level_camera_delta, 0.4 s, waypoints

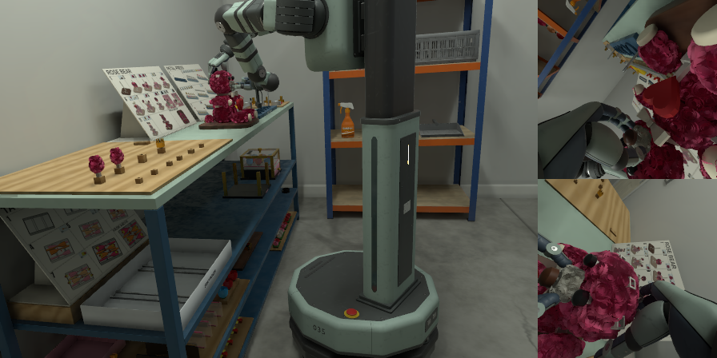R -225 58 1730, -15 97 19, -80 -1 -60, 55, tips 12 -10 103, 15 78 106, 5 36 62, -8 34 55. L -142 83 1675, -96 0 28, -28 1 -96, 30, tips 13 -18 104, 19 -60 105, 5 -63 105, -8 -35 51. Base. Camera 1026, -2 28 96, 100 7 0

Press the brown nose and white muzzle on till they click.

R496502501500500500498t500500500i499499500m501500500r500500499 L506500498500500499501t500501501i501498500m500501500r500501504 B500500500
